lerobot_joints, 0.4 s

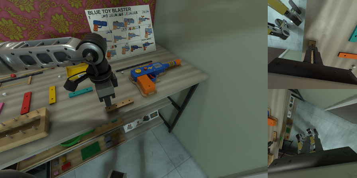R joints -6 132 34 111 -43 94 -126, 322 -269 288, 0 0 -100, -26 -97 0, 15. L joints 85 51 -83 125 -92 94 20, 352 168 53, 0 0 -100, 81 58 0, 8. Torso joints 306. Base. Head 12 45. Camera 120 17 382, 69 15 -71, 21 -98 0
{"right_j1.pos": -6.3, "right_j2.pos": 131.8, "right_j3.pos": 34.3, "right_j4.pos": 111.4, "right_j5.pos": -42.5, "right_j6.pos": 93.7, "right_j7.pos": -126.4, "right_grip.pos": 14, "left_j1.pos": 84.6, "left_j2.pos": 50.6, "left_j3.pos": -83.4, "left_j4.pos": 125.0, "left_j5.pos": -91.7, "left_j6.pos": 93.8, "left_j7.pos": 19.8, "left_grip.pos": 7, "t1.pos": 306.1, "forward.pos": 0.0, "left.pos": 0.0, "turn_left.pos": 0.0, "pan.pos": 12.1, "tilt.pos": 45.0}

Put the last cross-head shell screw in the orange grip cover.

{"right_j1.pos": -6.3, "right_j2.pos": 131.7, "right_j3.pos": 34.3, "right_j4.pos": 111.4, "right_j5.pos": -42.6, "right_j6.pos": 93.7, "right_j7.pos": -126.4, "right_grip.pos": 14, "left_j1.pos": 87.2, "left_j2.pos": 45.6, "left_j3.pos": -81.4, "left_j4.pos": 119.9, "left_j5.pos": -88.3, "left_j6.pos": 96.6, "left_j7.pos": 34.7, "left_grip.pos": 5, "t1.pos": 306.1, "forward.pos": -0.2, "left.pos": 0.0, "turn_left.pos": 0.0, "pan.pos": 12.1, "tilt.pos": 45.0}
